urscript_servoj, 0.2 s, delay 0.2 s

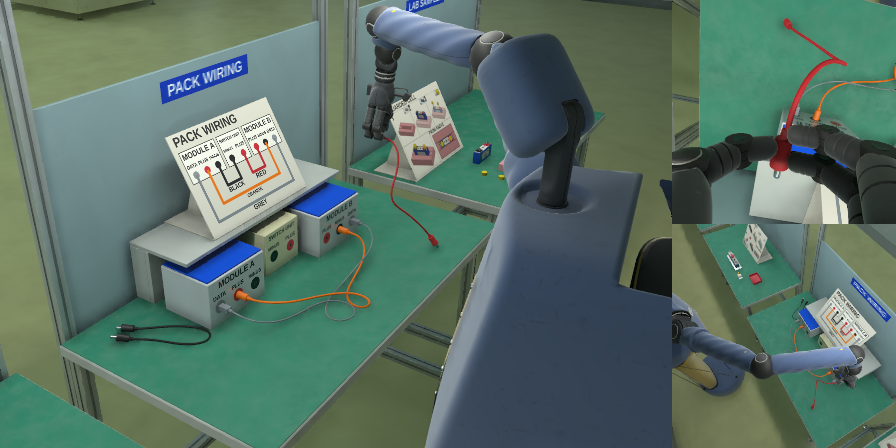R joints 126 63 -140 46 -84 24 -22, 705 -979 345, 8 -1 -100, 0 100 -1, 9, tips 0 -18 160, 15 12 160, -15 14 162. Torso joints 801. Base. Camera -50 917 1124, 38 -80 -47, -90 -43 1
servoj([2.2008, 1.0941, -2.4516, 0.7943, -1.4598, 0.4264, -0.3881])
rq_move(241)
set_thumb([0.000, -0.018, 0.160])
set_index([0.015, 0.012, 0.160])
set_middle([-0.015, 0.014, 0.162])
set_torso([0.801])
set_base([0.000, 0.000, 0.0000])

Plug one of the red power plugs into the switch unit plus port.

servoj([2.2574, 1.1646, -2.3866, 1.1512, -1.4444, 0.2285, -0.1107])
rq_move(255)
set_thumb([0.000, 0.000, 0.149])
set_index([0.015, 0.000, 0.153])
set_middle([-0.015, -0.003, 0.153])
set_torso([0.805])
set_base([0.000, 0.000, 0.0001])
